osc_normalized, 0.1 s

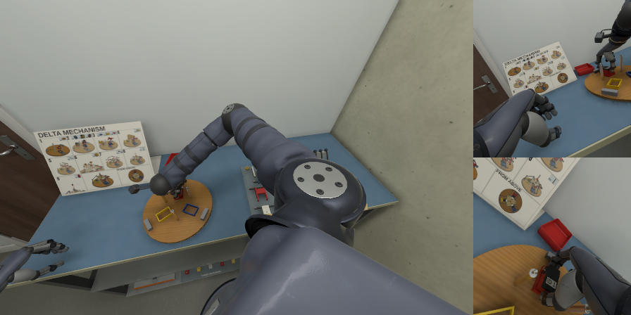R 539 -237 50, -1 -2 -100, 72 -70 1, 49, tips 15 15 124, 24 78 126, 6 79 126, -10 43 56, -22 42 51. L 613 143 101, -1 -47 -88, -68 65 -34, 20, tips 15 -30 124, 21 -64 126, 4 -64 125, -12 -65 122, -27 -67 110. Base. Head -55 46. Camera 96 -67 662, 40 -57 -72, -82 -57 0

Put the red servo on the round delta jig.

[0.000, 0.000, 0.000, 0.000, 0.000, 0.000, -0.18, 0.000, -0.014, 0.000, 0.000, 0.014, 0.000, 0.000, 0.014, 0.000, 0.002, -0.002, 0.011, 0.001, -0.004, 0.007, 0.000, 0.000, 0.000, 0.000, 0.000, 0.000, 0.60, 0.000, 0.000, 0.000, 0.000, 0.000, 0.000, 0.000, 0.000, 0.000, 0.000, 0.000, 0.000, 0.000, 0.000, 0.000, 0.000, 0.000, 0.000, 0.000, 0.000]
